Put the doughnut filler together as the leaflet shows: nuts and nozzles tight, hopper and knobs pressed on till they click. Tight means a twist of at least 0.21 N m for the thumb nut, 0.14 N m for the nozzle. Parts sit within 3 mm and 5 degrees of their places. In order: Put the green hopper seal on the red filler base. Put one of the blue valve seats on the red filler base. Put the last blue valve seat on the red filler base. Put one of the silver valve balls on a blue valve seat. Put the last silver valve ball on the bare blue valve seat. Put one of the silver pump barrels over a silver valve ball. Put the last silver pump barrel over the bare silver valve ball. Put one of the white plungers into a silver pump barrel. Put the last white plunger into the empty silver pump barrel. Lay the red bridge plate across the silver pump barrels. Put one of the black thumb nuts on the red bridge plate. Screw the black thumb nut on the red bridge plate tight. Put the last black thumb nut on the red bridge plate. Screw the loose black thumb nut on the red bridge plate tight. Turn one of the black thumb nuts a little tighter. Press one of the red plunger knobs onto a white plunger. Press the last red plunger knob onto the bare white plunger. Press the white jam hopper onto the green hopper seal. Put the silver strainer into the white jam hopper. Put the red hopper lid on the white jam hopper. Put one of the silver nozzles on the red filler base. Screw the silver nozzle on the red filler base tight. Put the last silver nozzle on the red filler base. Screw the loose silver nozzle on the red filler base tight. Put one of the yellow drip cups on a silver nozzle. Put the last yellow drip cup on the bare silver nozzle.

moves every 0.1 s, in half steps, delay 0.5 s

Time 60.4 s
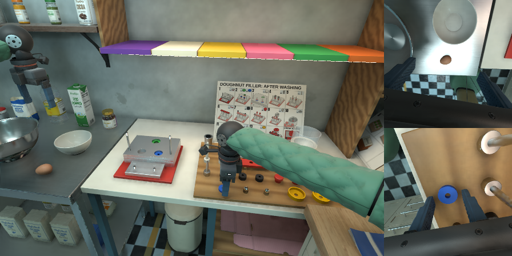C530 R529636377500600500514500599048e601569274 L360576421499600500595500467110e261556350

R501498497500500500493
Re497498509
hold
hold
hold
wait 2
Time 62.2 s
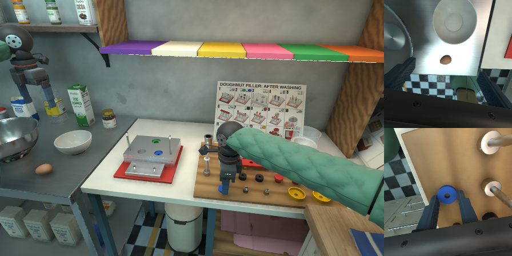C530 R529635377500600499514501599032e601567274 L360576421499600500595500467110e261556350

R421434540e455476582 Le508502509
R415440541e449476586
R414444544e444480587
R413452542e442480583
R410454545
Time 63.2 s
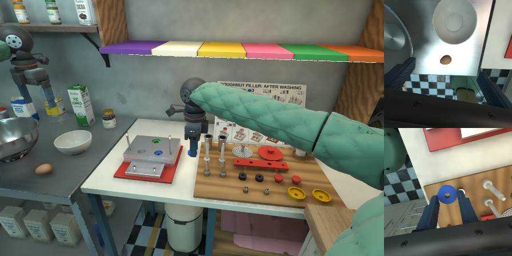C530 R497606394500600499514501599032e583553305 L360576421499600500595501467110e261555350

R406508550e411510575
R411530546e413522569
R418552542e418534561
R439566530e437542546
R458574520e453548533 Le508506509
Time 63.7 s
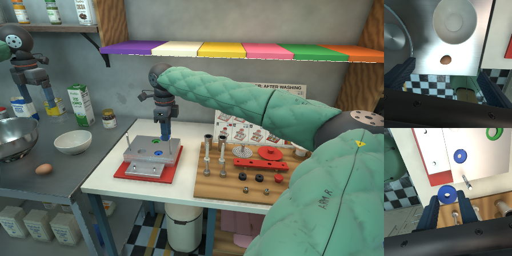C530 R472600407500600499514501599032e564550324 L360576421499600500595500467110e261555350

R478566510e467540522
R489560502
R496534501
R499528498
R501514497
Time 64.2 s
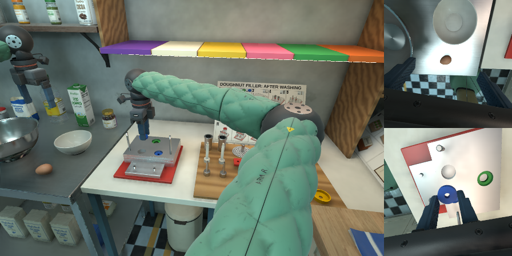C530 R451612418500600499514501599032e547556336 L360576421499600500595500467110e261554351

hold
R502498496
hold
hold
hold
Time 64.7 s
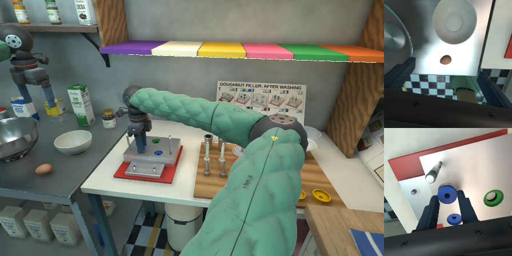C530 R448624419500600499514501599032e546562338 L360576421499600500595500467110e261555351

hold
R502494499
hold
R501496497
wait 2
R502498496
R504500495
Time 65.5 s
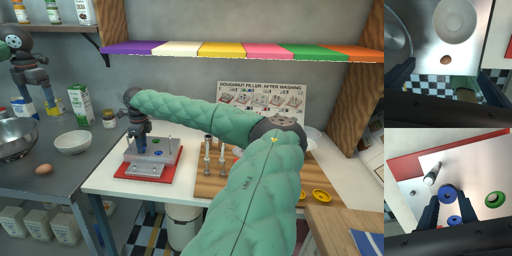C530 R449624419500600499514501599032e546562338 L360576421499600500595500467110e261555351

R504502495
R502504496
R501506497
R501506497
hold
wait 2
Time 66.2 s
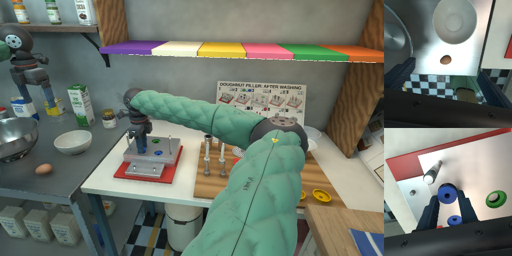C530 R449625419500600499514501599032e546563337 L360576421499600500595500467110e261555351

R499500498
hold
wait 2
R502500499
hold
hold
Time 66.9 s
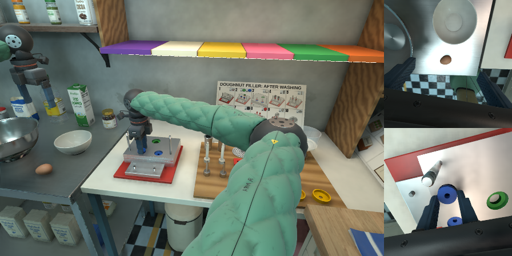C530 R449626419500600499514501599032e546563337 L360576421499600500595500467110e261555351

R502496499
hold
hold
hold
R501498497500500500515
R501498497500500500511
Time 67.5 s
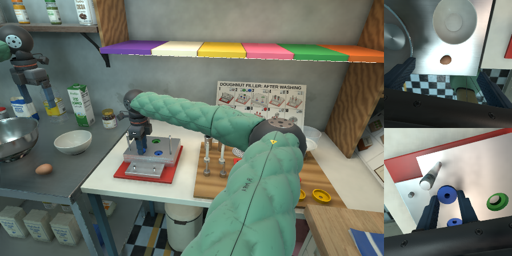C530 R449626419500600499514501599032e546564337 L360576421499600500595500467110e261555351

hold
hold
hold
hold
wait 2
R501484497
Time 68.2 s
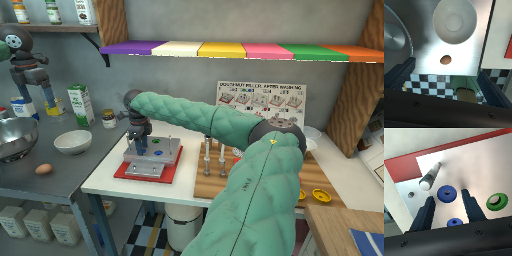C530 R449626419500600499514501599043e546564338 L360576421499600500595500467110e261555351

R501470497
R505448497
R510434493e497472502 Le508504509
R526416485e510464493
R544412476500500500503e529462479
R568424465e547472467 Le507500507
R585442459500500500495e560480456
R598458453e567488449
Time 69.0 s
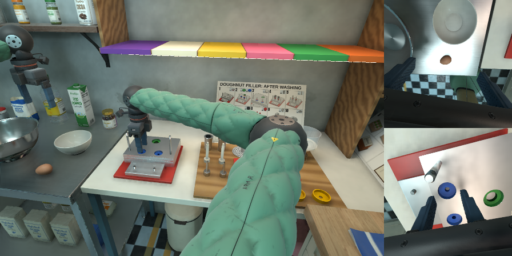C530 R449620419500600499514501599043e547559337 L360576421499600500595500467110e261555351

R601476450e570500442
R603488452e565508443
R603494452500500500496e563506440
R603502452
R601506451
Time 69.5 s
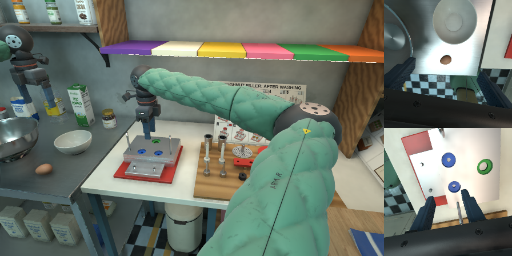C530 R465601412500600500514500599038e562550326 L360576421499600500595500467110e261555351

R605510448
R602514448500500500496e554512429
R603520449
R603522449
R601528450
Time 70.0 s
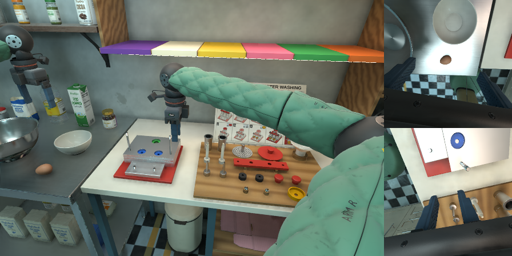C530 R491600400500600500514500599034e581552307 L360576421499600500595500467110e261555350

R600532452e538518430
R595536455
R595540455
R584548457
R571550463
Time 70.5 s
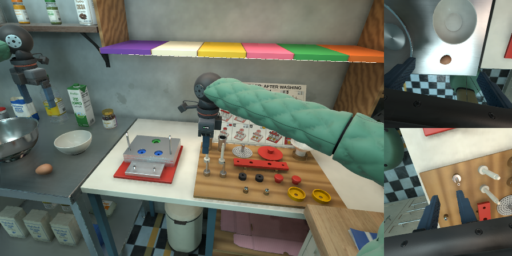C530 R517605388500600500514500599030e596556285 L360576421499600500595500467110e261555350

R553546475
R538542482e505514485
R521534489
R510520493
R502510496
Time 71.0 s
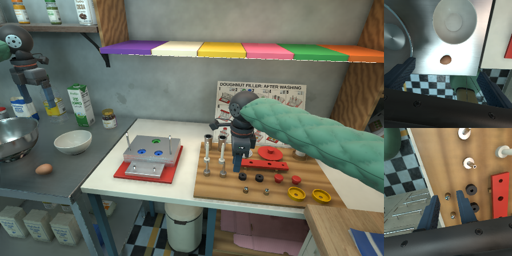C530 R540616377500600500514500599030e604561266 L360576421499600500595500467110e261555350

hold
hold
hold
hold
hold
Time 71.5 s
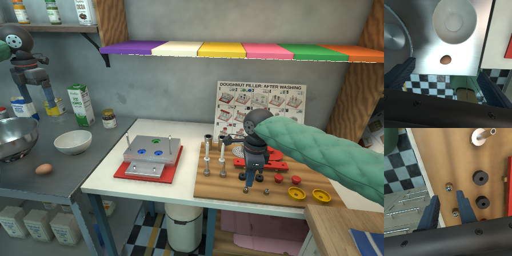C530 R547625374500600500514500599030e606563262 L360576421499600500595501467110e261555350

R499498498
hold
R499498498
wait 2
R502508499
R504518499
R504530499
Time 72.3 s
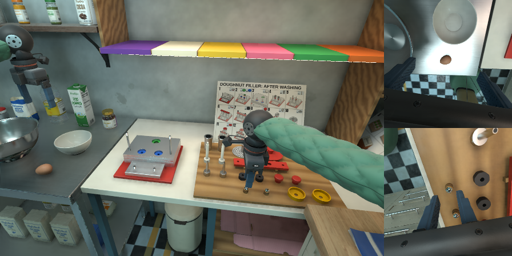C530 R547626374500600500514500599030e606563262 L360576421499600500595500467110e261555350

R503534498
R502530499
R499522498
R499510498
hold
hold
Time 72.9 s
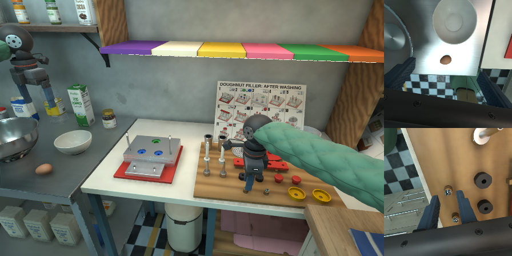C530 R547632375500600500514500599030e606566262 L360576421499600500595500467110e261555350

R501498497500500500479
hold
hold
hold
hold
R501498497500500500495
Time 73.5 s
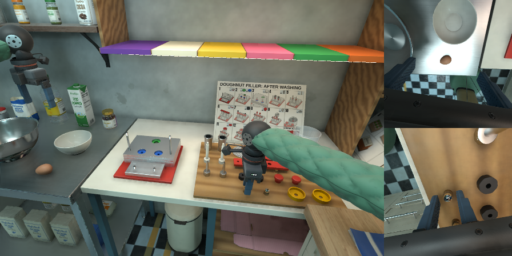C530 R547635375500600500514500599030e605567263 L360576421499600500595500467110e261555350

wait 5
R501484497
R497470499
R489450505e494480520
R474438512
R453428523
R431426533
R419430541
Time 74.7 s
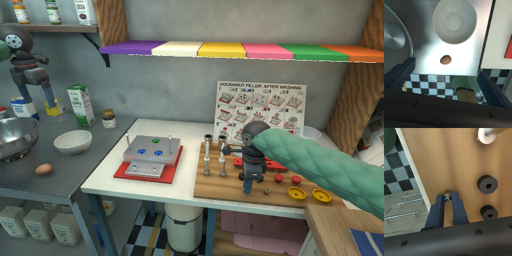C530 R547633375500600500514500599015e606566263 L360576421499600500595501467110e261555350

R413438542e461476587
R408444546e456476591
R406448547e450480595
R405456545e446482593
R405458548
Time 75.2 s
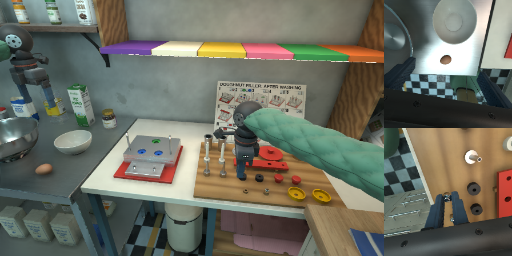C530 R536617381500600500514500599015e601560274 L360576421499600500595501467110e261555350

R405464548
R401466550
R401476550e428492590
R399484550e422492589
R397492551e418496587
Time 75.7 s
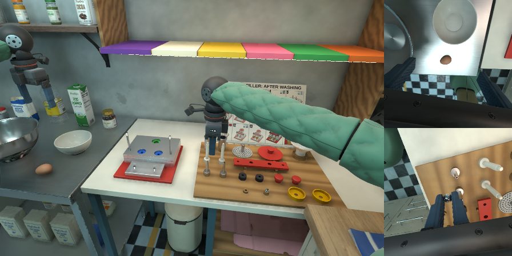C530 R512605393500600500514500599015e589553296 L360576421499600500595500467110e261555350

R399504550e414508585
R406526547e419516574
R416550540
R447572525
R473582510
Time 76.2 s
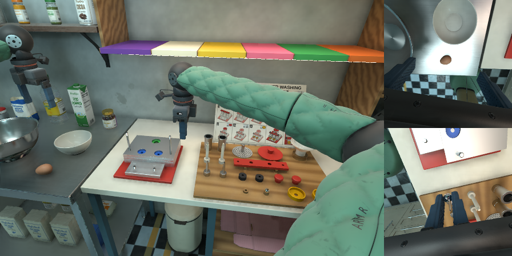C530 R486599406500600499514501599015e572550317 L360576421499600500595501467110e261555350

R496576501
R499562496e488536510
R499544496
R499528498
R501514497
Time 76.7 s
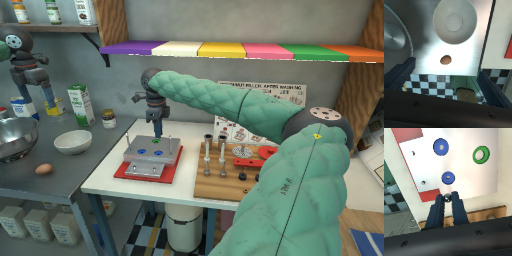C530 R466611416500600499514501599015e558557329 L360576421499600500595500467110e261555351

hold
hold
hold
hold
hold
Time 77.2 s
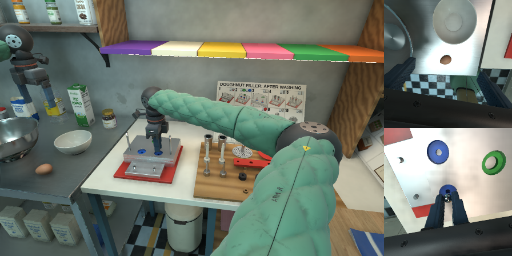C530 R465624417500600500514500599015e558563330 L360576421499600500595500467110e261555350

hold
R503496498
hold
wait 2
R501500497
R501502497
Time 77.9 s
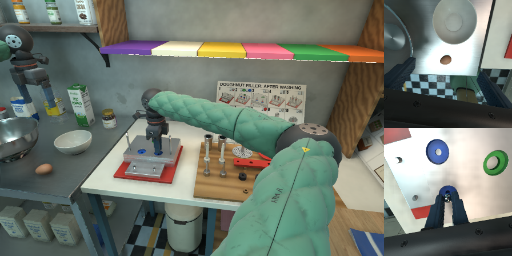C530 R466624416500600500514500599015e558563329 L360576421499600500595500467110e261555350

R501504497
R501504497
R501506497
R501506497500500500515
R502502499500500500508
hold
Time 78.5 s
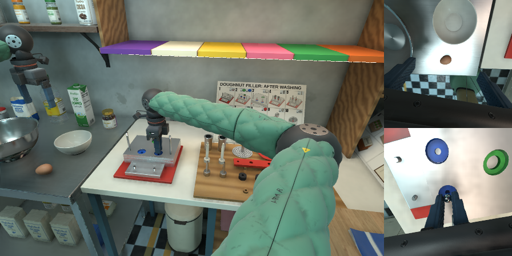C530 R466625416500600500514500599015e558563329 L360576421499600500595500467110e261555350

R501498497
hold
hold
hold
R501484497
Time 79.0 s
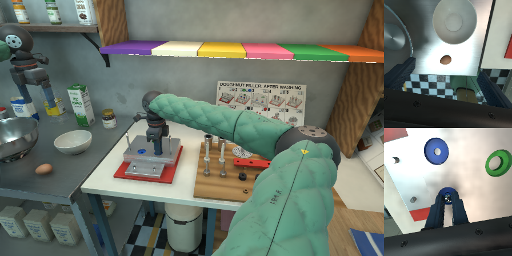C530 R466627417500600500514500599023e558564329 L360576421499600500595500467110e261555350

R501468497
R502444496
R504424495e493466504
R512404492e497458502
R527396487500500500504e509454492 Le507502507
R555412474e530464473
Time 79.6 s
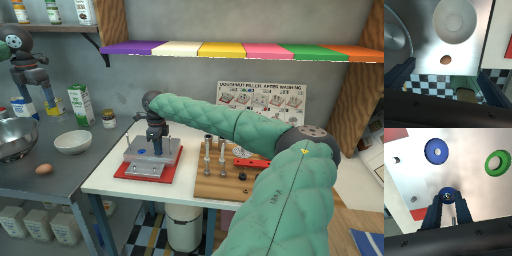C530 R466624417500600500514500599023e558563329 L360576421499600500595500467110e261555350

R582434461e550478456
R601454453e564492441
R609474451e567498435
R609490451
R608498449
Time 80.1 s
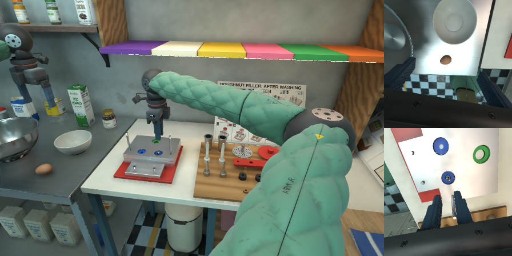C530 R471603414500600500514500599027e562552325 L360577421499600500595500467110e261555350

R609504448
R606508450500500500505e554512429
R609514448e552510426
R608518449
R603524449
